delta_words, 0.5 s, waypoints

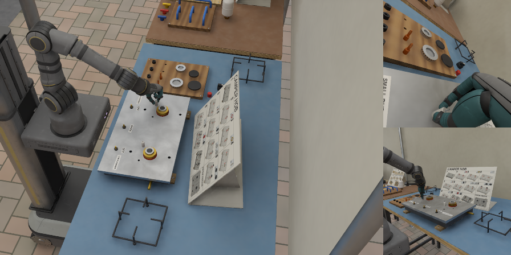R -109 1164 1142, 7 100 0, 81 -5 58, 0, tips 14 30 104, 14 48 105, 5 38 53. Base. Camera 1229, 2 76 65, 100 -3 0

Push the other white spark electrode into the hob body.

R up 2 away 1 tipaway 0 close 1t502516494i502484493m500500500
